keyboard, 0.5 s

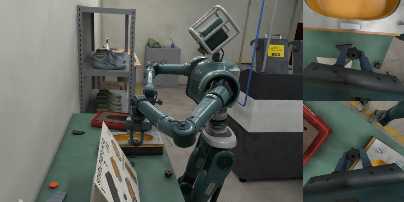R 10 605 1370, -1 100 0, 77 1 -63, 36. L -38 584 1125, -1 100 0, 100 1 -3, 36. Base. Camera 697, 2 31 95, 100 -6 0

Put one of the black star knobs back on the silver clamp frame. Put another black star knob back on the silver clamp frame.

R> d41 r40 s48 q17 x35 L> a93 r22 w59 q12 x36
